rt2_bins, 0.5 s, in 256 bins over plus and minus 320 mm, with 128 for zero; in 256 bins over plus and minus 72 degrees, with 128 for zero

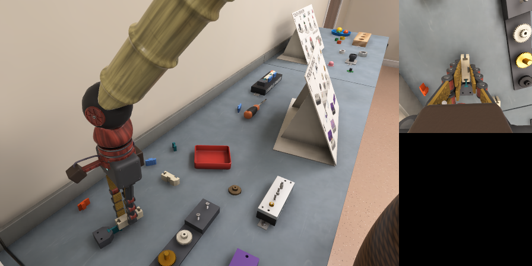R 703 -17 40, 1 0 -100, -81 58 -1, 17. Camera 456 343 537, 19 -81 -56, -97 -24 2

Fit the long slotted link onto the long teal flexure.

0 128 128 125 128 128 128 255
